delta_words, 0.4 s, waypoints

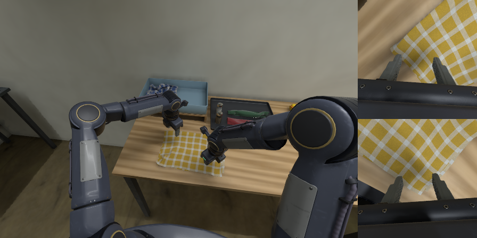R 150 644 385, 5 97 24, 82 -17 54, 55. L -30 640 554, 2 99 13, 63 9 -77, 59. Base. Head 8 45. Camera 725, 0 71 70, 100 0 0

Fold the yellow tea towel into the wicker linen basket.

R left 60 down 28 away 7 tipnear 3 cw 26 tipleft 6 L right 71 down 30 away 11 tipnear 5 ccw 26 tipright 1 close 4 B500500500
